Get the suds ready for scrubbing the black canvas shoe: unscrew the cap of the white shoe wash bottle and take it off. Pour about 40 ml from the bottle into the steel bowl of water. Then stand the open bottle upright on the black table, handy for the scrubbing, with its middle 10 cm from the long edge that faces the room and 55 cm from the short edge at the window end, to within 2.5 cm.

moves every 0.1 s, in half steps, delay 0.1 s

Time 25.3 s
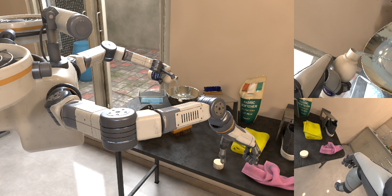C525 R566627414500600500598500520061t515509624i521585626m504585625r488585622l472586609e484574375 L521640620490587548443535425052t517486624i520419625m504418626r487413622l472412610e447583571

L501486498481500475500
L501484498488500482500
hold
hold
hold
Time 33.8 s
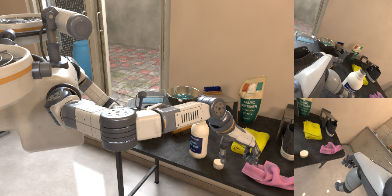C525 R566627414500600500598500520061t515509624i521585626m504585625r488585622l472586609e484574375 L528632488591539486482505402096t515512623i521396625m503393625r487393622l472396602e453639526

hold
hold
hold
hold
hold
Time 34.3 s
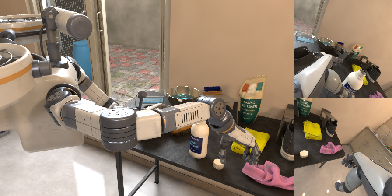C525 R566627414500600500598500520061t515509624i521585626m504585625r488585622l472586609e484574375 L528632488591539486482505402096t515512623i521396625m503393625r487393622l472396602e453639526

hold
hold
hold
hold
hold
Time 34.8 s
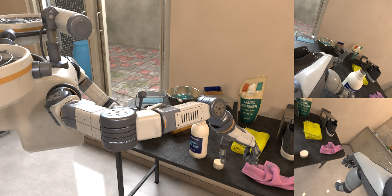C525 R566627414500600500598500520061t515509624i521585626m504585625r488585622l472586609e484574375 L528632488591539486482505402096t515512623i521396625m503393625r487393622l472396602e453639526

hold
hold
hold
hold
hold
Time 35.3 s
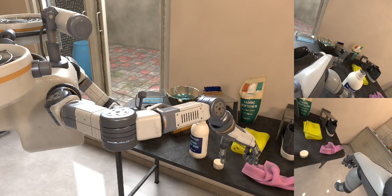C525 R566627414500600500598500520061t515509624i521585626m504585625r488585622l472586609e484574375 L528632488591539486482505402096t515512623i521396625m503393625r487393622l472396602e453639526

done
